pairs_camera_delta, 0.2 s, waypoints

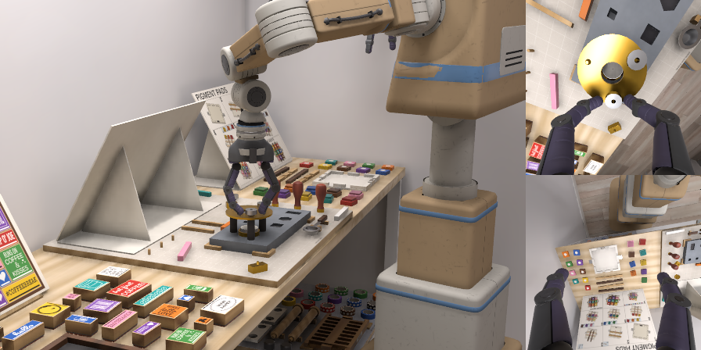R 316 -344 2044, -1 97 23, -56 19 -81, 126, tips 0 -74 146, 0 74 147. L -24 68 1581, 0 97 23, 99 -3 12, 29, tips 0 23 146, 0 -23 146. Base. Camera 540, 1 -97 -23

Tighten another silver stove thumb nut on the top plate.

R: position x=+0 y=+0 z=+0 rotation rx=+0.0 ry=+0.0 rz=+0.1 | L: position x=+0 y=-1 z=+1 rotation rx=+0.1 ry=+0.3 rz=+0.1 grip=-1 thumb thumb_x=+0 thumb_y=-2 thumb_z=+0 index index_x=+0 index_y=+2 index_z=+0 | base forward=+0 left=+0 turn_left=+0.0
